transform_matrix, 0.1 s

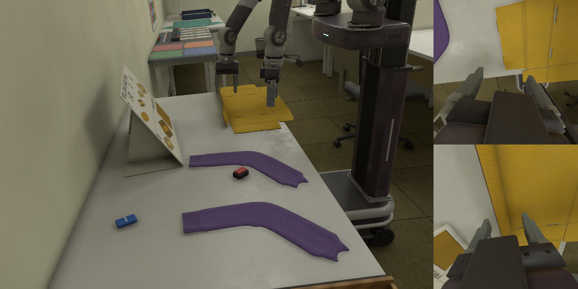R 561 25 99, 9 0 -100, -100 -1 -9, 68. L 412 262 122, 5 1 -100, -32 -95 -3, 94. Base. Camera 673 1447 556, -3 -89 -45, -99 8 -8
right matrix: 0.006 -0.996 0.089 0.561 -1.000 -0.006 0.001 0.025 -0.001 -0.089 -0.996 0.099; gripper: 0.068
left matrix: 0.945 -0.323 0.055 0.412 -0.324 -0.946 0.008 0.262 0.049 -0.025 -0.998 0.122; gripper: 0.094
base: 0.000 0.000 0.000

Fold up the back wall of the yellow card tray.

right matrix: 0.063 -0.995 0.079 0.558 -0.998 -0.063 0.002 0.019 0.003 -0.079 -0.997 0.105; gripper: 0.070
left matrix: 0.901 -0.427 0.074 0.403 -0.428 -0.904 0.008 0.247 0.063 -0.039 -0.997 0.116
